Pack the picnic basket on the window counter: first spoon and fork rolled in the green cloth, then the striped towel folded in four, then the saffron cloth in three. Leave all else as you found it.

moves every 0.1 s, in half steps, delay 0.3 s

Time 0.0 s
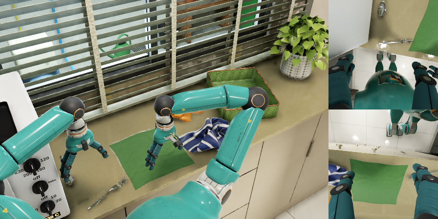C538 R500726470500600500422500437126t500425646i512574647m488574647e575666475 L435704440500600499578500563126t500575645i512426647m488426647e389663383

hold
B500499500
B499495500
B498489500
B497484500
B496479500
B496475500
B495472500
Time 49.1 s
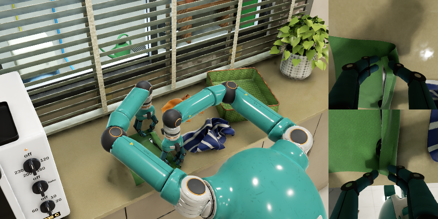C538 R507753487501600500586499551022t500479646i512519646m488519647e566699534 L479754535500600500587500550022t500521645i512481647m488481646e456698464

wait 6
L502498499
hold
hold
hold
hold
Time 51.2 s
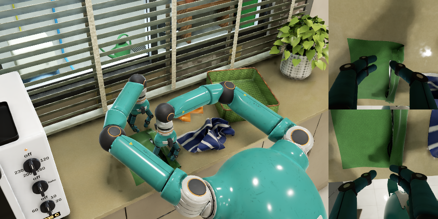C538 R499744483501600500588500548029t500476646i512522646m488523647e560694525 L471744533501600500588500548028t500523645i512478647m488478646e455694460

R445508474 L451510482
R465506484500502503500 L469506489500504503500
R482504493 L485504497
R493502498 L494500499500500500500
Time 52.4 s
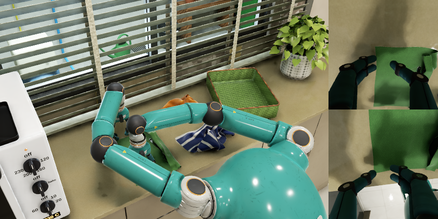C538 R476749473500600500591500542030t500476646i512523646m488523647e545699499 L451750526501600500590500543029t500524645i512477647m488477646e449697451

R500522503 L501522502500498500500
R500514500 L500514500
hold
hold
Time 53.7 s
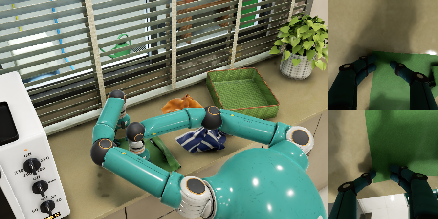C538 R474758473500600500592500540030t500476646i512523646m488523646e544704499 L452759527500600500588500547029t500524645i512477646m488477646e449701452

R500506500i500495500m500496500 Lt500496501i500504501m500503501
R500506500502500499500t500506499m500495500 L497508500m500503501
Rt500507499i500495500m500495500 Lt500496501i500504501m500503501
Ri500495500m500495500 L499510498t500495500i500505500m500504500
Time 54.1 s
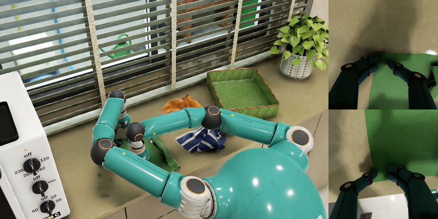C538 R474758473500600500592500540022t500479646i512518646m488518646e544704499 L452759527500600500588500547020t500519645i512482646m488482646e449701452

R501506502t500505500m500496500 Lt500494500i500505500m500505500
Rt500505500i500496500m500496500 Lt500494500i500505500m500505500
R500508500i500496500m500496500 Lt500495500i500505500m500504500
Rt500505500i500496500m500496500 L497508500t500495500i500505500m500504500
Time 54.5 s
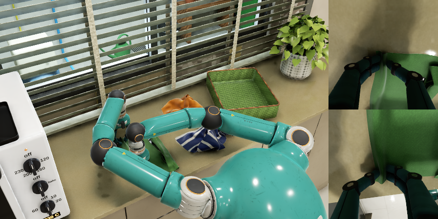C538 R474758473500600500592500540011t500485645i512513646m488513646e544704499 L452759527501600501588499547011t500514646i512486647m488485646e449701452

R501506502t500505500i500496500m500496500 Lt500495500i500505500m500504500
Rt500505500i500496500m500496500 Lt500496500i500504500m500504500
Rt500506499i500495500m500496500 L499510498t500499500i500505500m500504500
R501508502t500506499i500495500m500496500 Lt500500499i500506500m500505500
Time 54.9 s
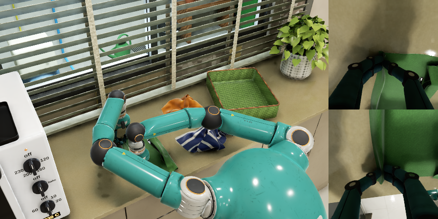C538 R474758473499600500592500540004t500487646i512508646m488508646e544704499 L452759527501600500588499547000t500507645i512492646m488491646e449701452

Rt500506499i500495500m500495500 L499510498i500501500m500505500
Ri500495500 Li500500499m500506499
R501508502t500505498i500497499m500497499 Lt500496499i500503499m500502499
R501508502t500510496i500493497m500494497 L500508500t500492497i500506498m500504498
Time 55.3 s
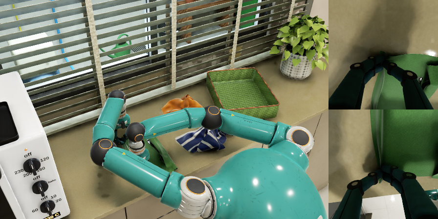C538 R474758473499600500592500540000t500490646i512505647m488505647e544704499 L452759527500600501588499547000t500507646i512494647m488494647e449701452

Rt500514493i500490495m500491495 Lt500489495i500510496m500507496
R501506502t500515493i500490495 Lt500488494i500510496m500508496
Rm500491496
Rt500514494
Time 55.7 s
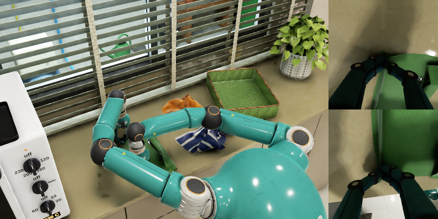C538 R474758473500600500592500540000t500491647i512503647m488503647e544704499 L452759527500600500588499547000t500508646i512495647m488495647e449701452

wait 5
R501504502
R505494504499498498500 L501498502
R512480506499496498500 L505484504498498501500
R523460513499494498500 L513460510498494501500
R535446519500494500500 L523444513500492500500
R547444525500494500500 L535444519500492500500
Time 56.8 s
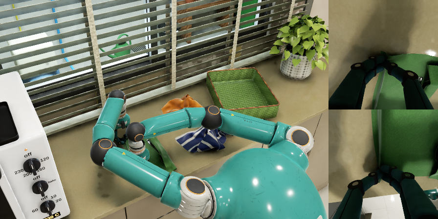C538 R475757474500600500592500540000t500491646i512503647m488503647e545704500 L452759527500600500588500547000t500507646i512495647m488495647e449701452

R553450530499492498500 L541450524500494500500
R560462535499492498500 L549462530500494500500
R567472537499494498500 L554474531500494500500e528480536
R569486537499494498500 L558486533500494500500
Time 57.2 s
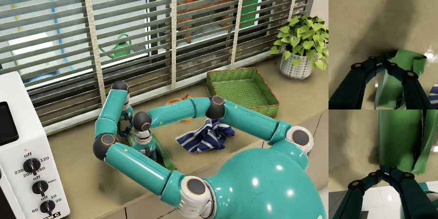C538 R482747478500600500590500544000t500491646i512503647m488503647e549697509 L457748530500600500585500552000t500507646i512495647m488495647e452697455

R569500537 L560500535500494500500
R567518537499496498500 L558520533
R560532535 L556534533
R550544529 L550544529
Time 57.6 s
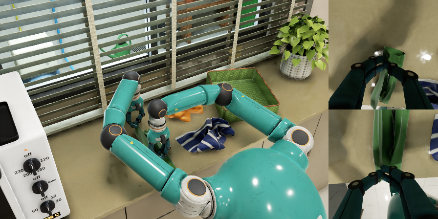C538 R496740486500600500587500549000t500491646i512503647m488503647e560693524 L468742537500600500583500556000t500507646i512495647m488495647e457693463

R543548523 L541548524
R533548517 L532546518
R525542513 L524542514
R517530509t500507496i500497498m500497498 L516532511t500494497i500504498m500502498
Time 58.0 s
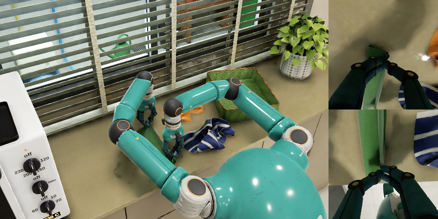C538 R509747493500600499586500551000t500491646i512503647m488503647e570697537 L481748544500600500582500557000t500507646i512495647m488495647e463696471

R511520504t500496498i500508499m500508499 L509522505t500505499i500493499m500492499e505504506
R504510502t500488499i500516500m500516500 Lt500513500i500486500m500486500
Rt500487500i500517500m500517500 Lt500515501i500484500m500485501
Rm500512501 Lt500511501m500489501
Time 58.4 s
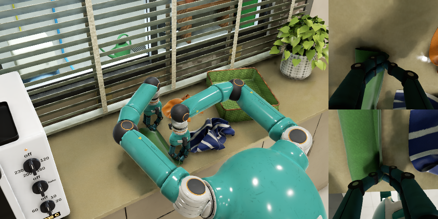C538 R515755497500600499586500551000t500491646i512503647m488504647e575702542 L487757547500600500582500557000t500507646i512495647m488495647e465701475

Rt500496500i500506500 Li500494500m500495500
Rt500499500m500501500
hold
hold
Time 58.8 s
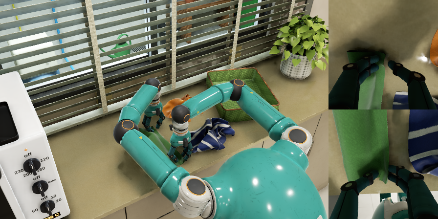C538 R516757497501600499586500550022t500480645i512519646m488519647e575703543 L487758547500600500582500557021t500520646i512481647m488481647e465701475

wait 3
R500484500t500491500i500508500m500509500 L500486500
R500466500t500483500i500517500m500517500 L500468500t500503500i500498500m500497501
R498452501t500476500i500524500m500525500 L494448495500506500500
R495444504 L483440485500516500500t500502500i500498500m500497500
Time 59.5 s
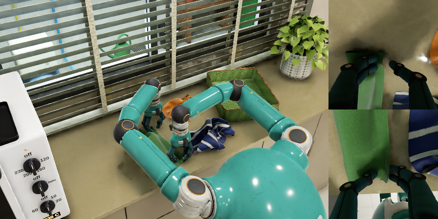C538 R516756497501600499586500551024t500479645i512521647m488520647e575703543 L487758547500600500582500557024t500522646i512480647m488480646e465701475

R489456506 L468450474500530500500
R485474509 L452468464500542500500
R483488511 L443478458500550500500
R484494512 L440484455500554500500e465492451
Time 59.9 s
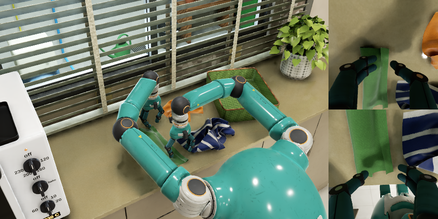C538 R515746497500600499586500551069t500456646i512543647m488543647e576697541 L485747545500600500587500550029t500524646i512478647m488478647e465696474

R484496512 L440484452498556501500
R484496512 L440484452498556501500
R483496513 L439486454500554500500
R483496513 L440488452500554500500
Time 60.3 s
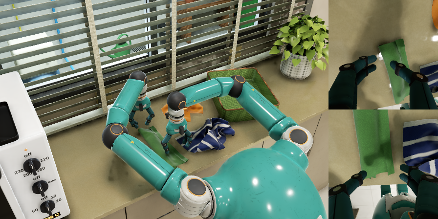C538 R512743500501600499586500551074t500454645i512545647m488545647e574696540 L472742536500600500599500513030t500524646i512477647m488477646e458695464

R481498515 L445488454498556501500
R479500516 L450490455498556501500
R477500520501502502500 L453494455500556500500
R476502521 L456494456500556500500e484498457
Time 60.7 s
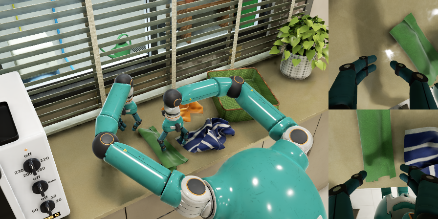C538 R508742503501600499586500551074t500454645i512545647m488545647e573696539 L459739525500600500596500471030t500524646i512477647m488477646e451695453

R476504521500502500500 L456496456498556501500e488494459
R476504521 L457496457498556501500
R476502524500502500500 L457496457500556500500
R476502521 L459494456500554500500
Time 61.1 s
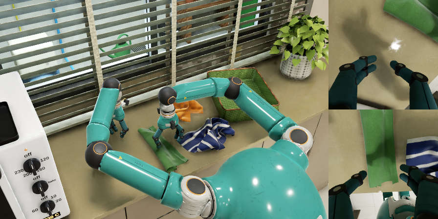C538 R502742507500600499587500550074t500454645i512545647m488545647e571696537 L448737515500600500575500434030t500524646i512477647m488477646e447695443

R477504520502502499500 L459496456498552501500
R479502519 L462496461500550500500
R484502515 L471496472500538500500
R490502510 L481498482498524501500
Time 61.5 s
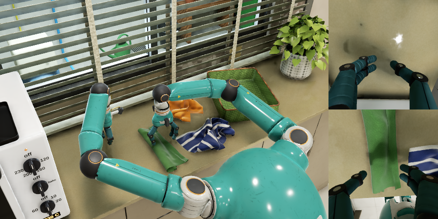C538 R497743512501600499587500549074t500454645i512545647m488545647e568697535 L439736506500600500542500409030t500524646i512477647m488477646e444696434

L491498492
R498500501 L498500497500502500500
hold
hold
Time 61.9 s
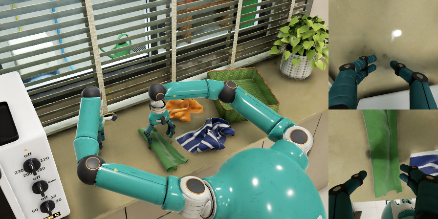C538 R494743515501600500588499548074t500454645i512545647m488545647e565698533 L433736500500600499518500402030t500524646i512477647m488477646e443697428

R500510497 L501500502
R500524497
R500542497
R501552494501498502500
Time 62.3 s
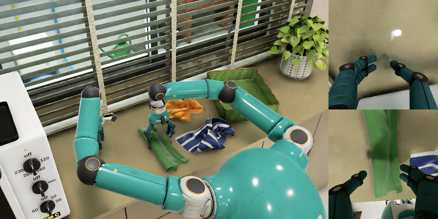C538 R494743515501600500588499548074t500454645i512545647m488545647e565698532 L433736500500600500518500402030t500524646i512477647m488477646e443697428

R501552494
R500542497
R500530500
R500516500
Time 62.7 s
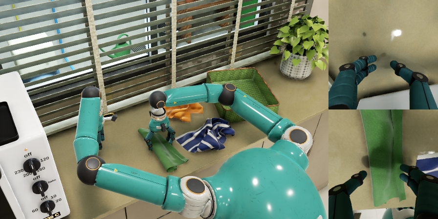C538 R494753513501600500587499549074t500454645i512545647m488545647e565702534 L433736500500600500518500402030t500524646i512477647m488477646e443697428

R500508500
hold
hold
hold
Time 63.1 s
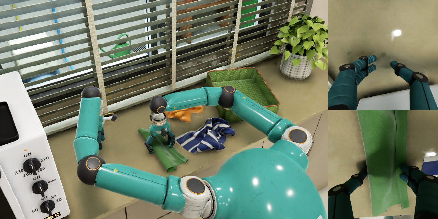C538 R494758513501600500587499549075t500454645i512545646m488546646e565705535 L433736500500600500518500402030t500524646i512477647m488477646e443697428

R500504500
Rt500499500
R500502500m500499501
Rt500505500i500495500m500495500
Rt500505500
Ri500495500m500495500
Rt500505500i500495500m500495500
Rt500505500i500495500m500495500
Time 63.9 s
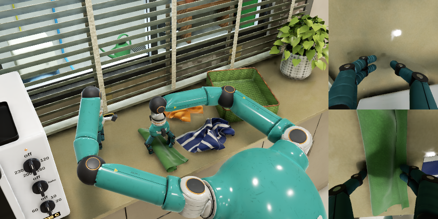C538 R494758513501600500587499549074t500454645i512545646m488545647e565705535 L433736500500600500518500402030t500524646i512477647m488477646e443697428

Rt500505500i500495500m500495500
Rt500505500i500495500m500495500
Rt500505500i500495500m500495500
Rt500505500i500495500m500495500
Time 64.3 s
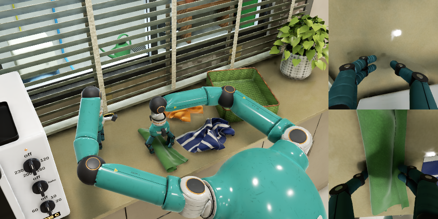C538 R494758513501600500587499549063t500460645i512540646m488540646e565705535 L433736500500600500518500402030t500524646i512477647m488477646e443697428

Rt500505500i500495500m500495500
R500504500t500505500i500496500m500495500
Rt500505500i500495501
Rt500505500m500496501
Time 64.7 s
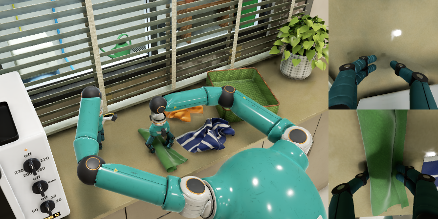C538 R494758513501600500587499549054t500465646i512535646m488536646e565705535 L433736500500600500518500402030t500524646i512477647m488477646e443697428

Rt500505500i500496501m500496501
Rt500505500i500495500m500496500
R498504501t500505500i500495500m500495500
R498502501t500505500i500495500m500495500
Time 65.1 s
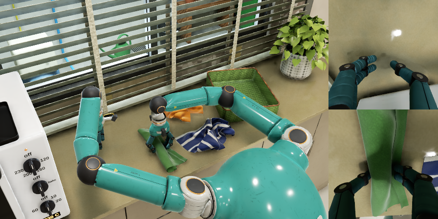C538 R494757513500600500587499549045t500469646i512531647m488531646e565705535 L433736500500600500518500402030t500524646i512477647m488477646e443697428

R500502500t500506500i500495500m500495500
Rt500506500i500495500m500495500
Rt500506500i500495500m500495500
Rt500506500i500495500m500495500
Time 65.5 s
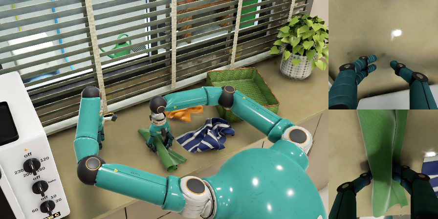C538 R494757513501600500587499549035t500474646i512526647m488527647e565705535 L433736500500600500518500402030t500524646i512477647m488477646e443697428

Rt500506499i500495500m500495500
R501504502t500507499i500495500m500495500
Rt500506499i500495500m500495500
Rt500505500i500495500m500495500
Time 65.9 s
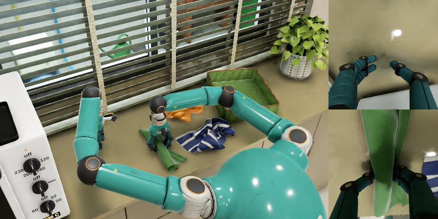C538 R494757513500600500587500549025t500479646i512522647m488522647e565705535 L433736500500600500518500402030t500524646i512477647m488477646e443697428

Rt500505500i500495500m500495500
Rt500505500i500495500m500495500
Rt500505500i500495500m500495500
R500502500t500506500i500495500m500495500
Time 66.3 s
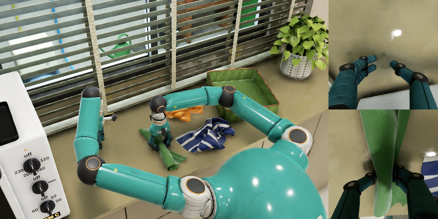C538 R494757513501600500587499549014t500486645i512517647m488517646e566705535 L433736500500600500518500402030t500524646i512477647m488477646e443697428

Ri500494500m500495500
Rt500502499i500493500m500494500
Ri500497499m500493499
R500504500t500505498i500496498m500496498
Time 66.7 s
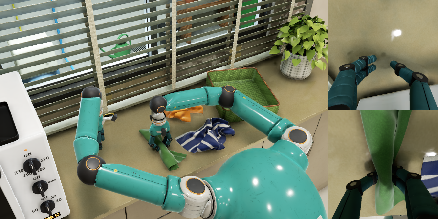C538 R494757513500600500587500549008t500488647i512514647m488514647e565705535 L433736500500600500518500402030t500524646i512477647m488477646e443697428

Rt500512496i500492497m500493497
R499502498t500518492i500488495m500489495
R500502500t500522490i500484494m500485494
Rt500516492
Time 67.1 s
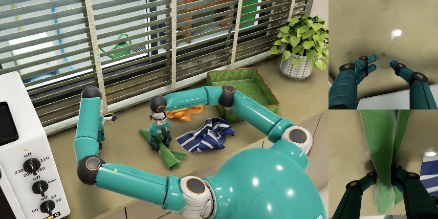C538 R494757513500600500587499549008t500487647i512513648m488511648e566705535 L433736500500600500518500402030t500524646i512477647m488477646e443697428

Ri500488495
hold
hold
hold
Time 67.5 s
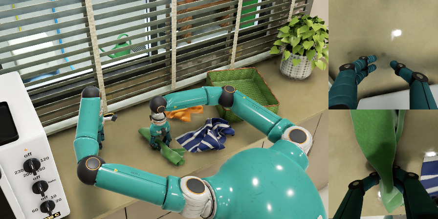C538 R494757513501600500587499549000t500494645i512509646m488509646e565705535 L433736500500600500518500402030t500524646i512477647m488477646e443697428

hold
R500494500
R500486500
R501470502
R502454503
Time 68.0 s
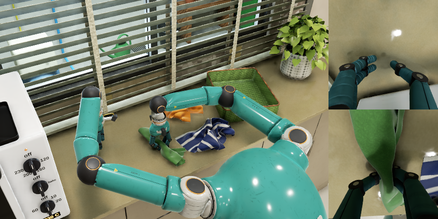C538 R494757513501600500587499549000t500494645i512509646m488509646e565705535 L433736500500600500518500402030t500524646i512477647m488477646e443697428

R508438507
R513428510
R517422515
R518418517499500498500
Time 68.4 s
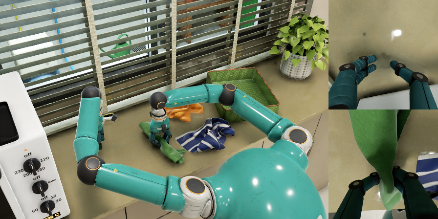C538 R494751514500600500587499549000t500495644i512508646m488509646e566702534 L433736500500600500518500402030t500524646i512477647m488477646e443697428

R517420515e514446489
R515426513e519446488
R513444510e513462490
R508464507e508474491
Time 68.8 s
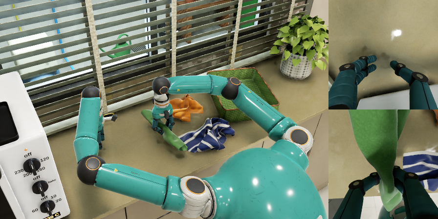C538 R498734517501600500587499549000t500495644i512508646m488509646e568693534 L433736500500600500518500402030t500524646i512477647m488477646e443697428

R504482505e506486495
R501494502500500500500e504494499
hold
hold
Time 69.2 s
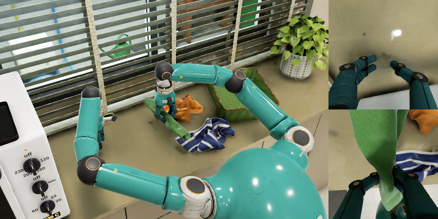C538 R501722519501600500587499549000t500495644i512508646m488509646e571684532 L433736500500600500518500402030t500524646i512477647m488477646e443697428

hold
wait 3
R511500511
R524500524500502500500
R544498544500506500500
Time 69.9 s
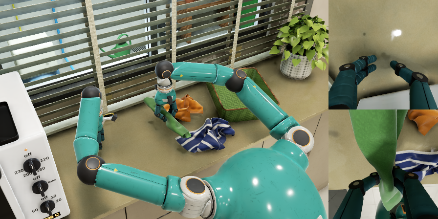C538 R501721519501600500587499549000t500495644i512508646m488509646e571683532 L433736500500600500518500402030t500524646i512477647m488477646e443696428

R561496559500508500500e566486540
R571496569500508500500e579482540
R573496572500508500500e578492538
R573496572499510498500
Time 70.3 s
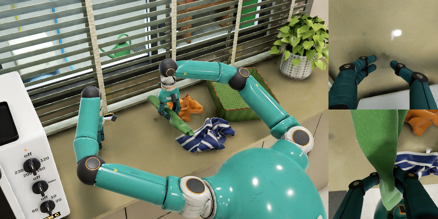C538 R506721524501600500588499547000t500495644i512508646m488509646e577683536 L433736500500600500518500402030t500524646i512477647m488477646e443696428

R573496572499510498500
R575498574500508500500
R576498572500508500500 L502500499500502500500
R575496571500510500500 L507500502500508500500
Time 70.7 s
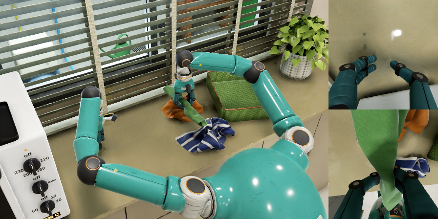C538 R522721540501600500591500541000t500495644i512508646m488509646e594681545 L433736500500600500518500402030t500524646i512477647m488477646e443697428

R573496572500510500500 L515502506500514500500
R575496574502508499500 L529506511500526500500
R576498572500508497500e556504504 L538506513500536500500
R575498571499510498500e553498500 L544506514500540500500
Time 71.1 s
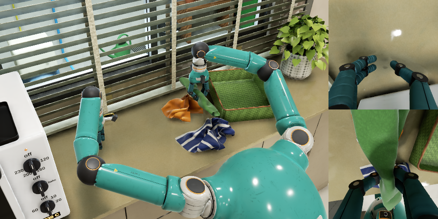C538 R538720556500600499594500535000t500495644i512508646m488509646e610684550 L434736500500600500516500401030t500524646i512477647m488477646e443697428

R573496572500510500500e549492495 L545508516500542500500
R573496572502508499500e545494496 L546508517499544498500e506496518
R575496571502508499500e536500497 L547508519499544498500
R576496572500510500500 L546506517500544500500
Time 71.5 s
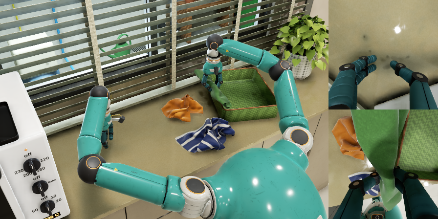C538 R555720572500600499596500528000t500495644i512508646m488509646e623685552 L442737503500600500491500400030t500524646i512477647m488477646e443697430

R573500572500510500500 L548508516500544500500
R566508563502508499500 L548506516500544500500
R556522553502506499500 L546508517500544500500
R538548536502504499500 L546508517500544500500
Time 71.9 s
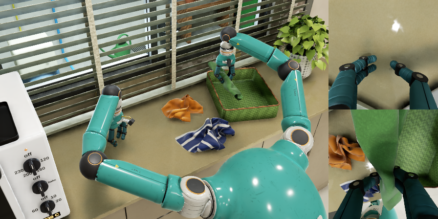C538 R571719589500600499598500521000t500495644i512508646m488509646e631685551 L452739507500600499458499409030t500524646i512477647m488477646e444697434

R520574520 L546508517500544500500
R512588509 L546508517500542500500
R510590503 L546508517500542500500e509498528
R517580502500502500500 L548506516499544498500
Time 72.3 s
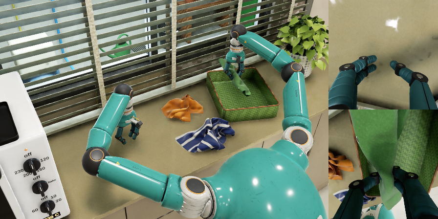C538 R583724600500600499599500517000t500495644i512508646m488509646e635689552 L463740510500600499430499428030t500524646i512477647m488477646e445698439

R528566504 L548506516499544498500
R535554503 L546508517500544500500
R539542505 L546506517502544499500
R536532505 L548506516502544499500
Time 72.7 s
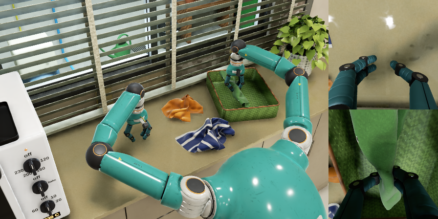C538 R586743602501600499599499516000t500495644i512508646m488509646e641696553 L473742514500600499411499455030t500524646i512477647m488477646e447698446

R531524504t500513493m500489495 L547506515500544500500
R522514503t500504496i500497497m500496497 L546506517500544500500e517498532
R514506502t500487500i500511500m500511500 L546506517500542500500
R507502502t500475501i500521500m500521500 L548506516500542500500
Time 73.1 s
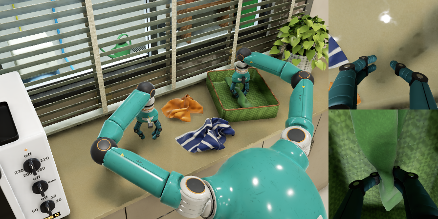C538 R594754603500600499599500516000t500495644i512508646m488509646e648699552 L483743518500600500401500488030t500524646i512477647m488477646e449700453

Rt500473502i500523501m500523501 L546506517500544500500
Rt500482501m500515501 L546508517500544500500
Ri500507500 L546506517500544500500
Rt500498500 L548506516500544500500
